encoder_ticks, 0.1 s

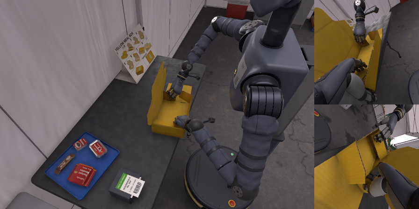R joints 60 61 -110 103 100 -8 -87, 435 -208 804, 47 4 -88, -9 100 0, 0, tips 13 41 122, 17 53 125, 4 53 124, -13 52 122, -29 51 109. L joints -8 31 -40 123 24 -53 -9, 314 47 821, 6 -8 -99, -56 82 -11, 84, tips 15 3 124, 21 -97 125, 3 -95 125, -13 -97 122, -28 -97 106. Torso joints 779. Base. Camera 272 733 1759, 19 -65 -73, -97 -25 -3
2732,2738,802,3215,3191,1956,1055,0,13,41,122,17,53,125,4,53,124,-13,52,122,-29,51,109,1961,2403,1592,3449,2318,1443,1949,84,15,3,124,21,-97,125,3,-95,125,-13,-97,122,-28,-97,106,779,0,0,2048

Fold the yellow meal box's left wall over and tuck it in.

2704,2728,829,3191,3226,1943,1015,0,19,67,109,20,37,117,5,45,121,-12,48,119,-27,50,108,1961,2385,1592,3446,2303,1429,1960,76,15,-3,124,21,-90,125,4,-96,125,-13,-98,122,-27,-93,108,778,0,0,2048
